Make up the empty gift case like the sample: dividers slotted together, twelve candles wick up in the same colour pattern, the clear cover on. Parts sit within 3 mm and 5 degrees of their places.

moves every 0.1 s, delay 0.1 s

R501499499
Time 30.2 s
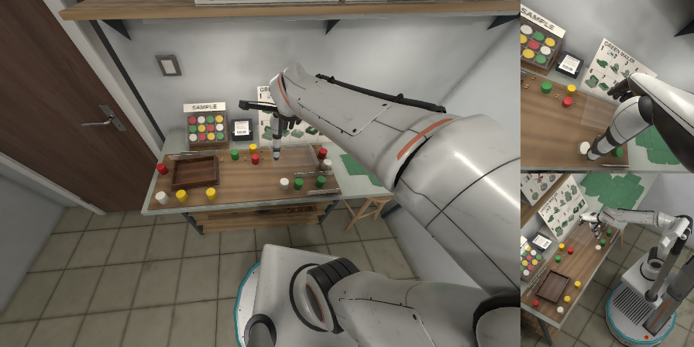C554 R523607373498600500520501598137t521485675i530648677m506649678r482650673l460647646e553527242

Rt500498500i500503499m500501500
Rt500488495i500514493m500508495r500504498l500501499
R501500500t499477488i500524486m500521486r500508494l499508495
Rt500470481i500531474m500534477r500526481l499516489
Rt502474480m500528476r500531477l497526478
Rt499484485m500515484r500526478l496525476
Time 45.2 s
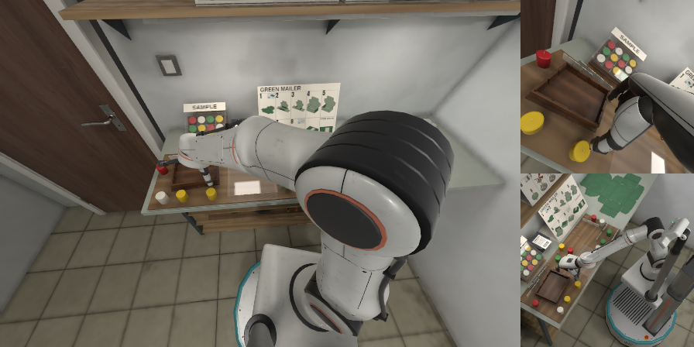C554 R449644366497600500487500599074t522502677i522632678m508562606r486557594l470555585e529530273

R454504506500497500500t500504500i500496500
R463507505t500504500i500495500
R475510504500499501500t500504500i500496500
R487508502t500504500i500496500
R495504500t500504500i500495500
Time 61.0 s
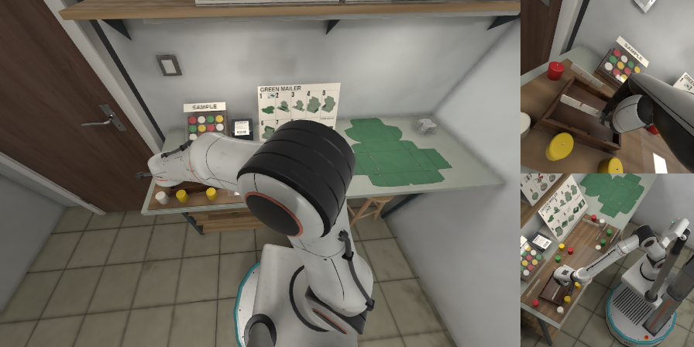C554 R435650366497599511495489599000t521558676i523577678m509564590r485561579l469560572e515536278

hold
R501497499
R500498499
hold
hold
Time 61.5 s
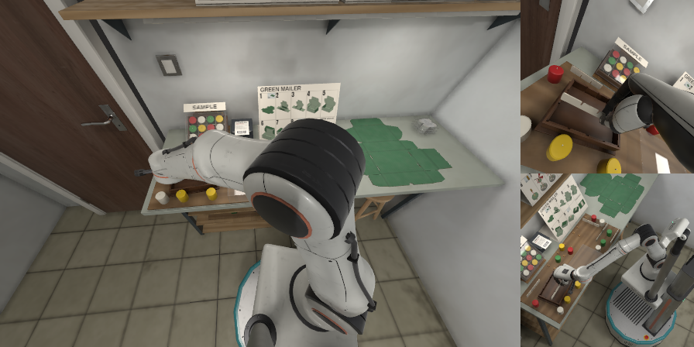C554 R434648366495599510495489599000t522558676i523577678m509564590r485561579l469560572e517535277

hold
R501499499501500499500
R500498499501499497500
R499498499500499497500
R500499499500499497500
R501500499501499496500
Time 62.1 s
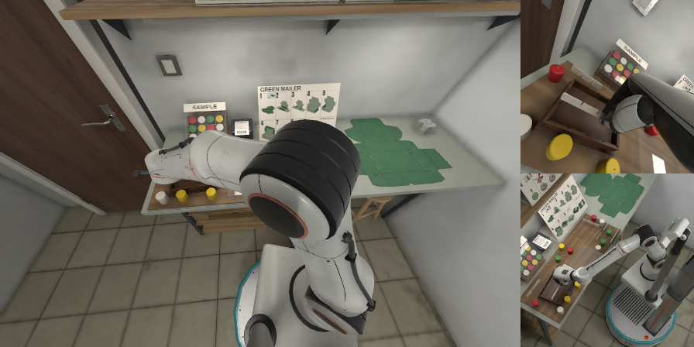C554 R434648365499599511494489599000t522558676i523577678m509564590r485561579l469560572e516536277

R500499500501499496500
hold
R500499499
hold
hold
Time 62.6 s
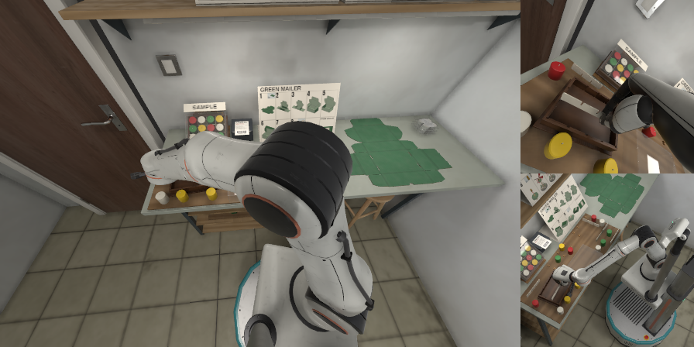C554 R434648365503599512492489599000t522558676i523577678m509564590r485561579l469560572e514536277

hold
R501501499
R501503499500500499500
R501504499
R501504500
R502504499
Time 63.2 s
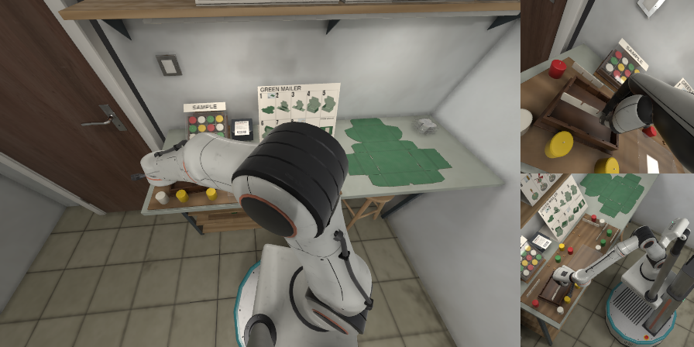C554 R434649365504599512492489599000t522558676i523577678m509564590r485561579l469560572e514537278

R501504499
R499502499
R498500500
R500501500499500502500
R501504499499500504500
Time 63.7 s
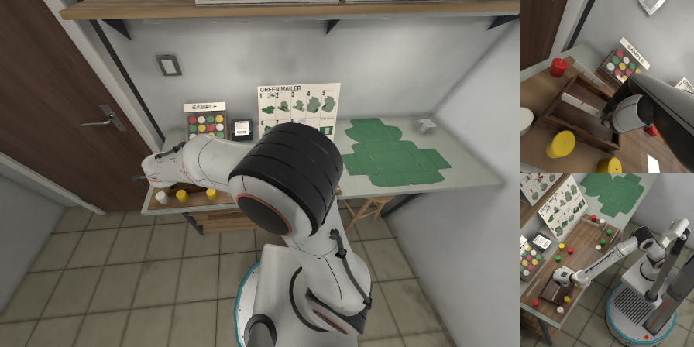C554 R434651365504599511492489599000t521558676i523577678m509564590r485561579l469560572e513537278

R502505499499500504500
R502504500500500504500
R502503500
R501501500
hold
